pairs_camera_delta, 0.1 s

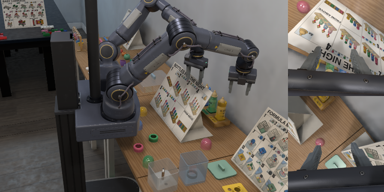R 424 -22 1405, 5 71 70, 97 14 -21, 62. L 253 -85 1582, -2 88 47, -73 -33 59, 62. Base. Camera 954, 3 -88 -47

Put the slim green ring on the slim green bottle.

R: position x=+0 y=+0 z=+0 rotation rx=-0.1 ry=+0.0 rz=+0.0 | L: position x=-34 y=+44 z=+4 rotation rx=-0.3 ry=+5.2 rz=+3.5 | base forward=+0 left=+0 turn_left=+0.0
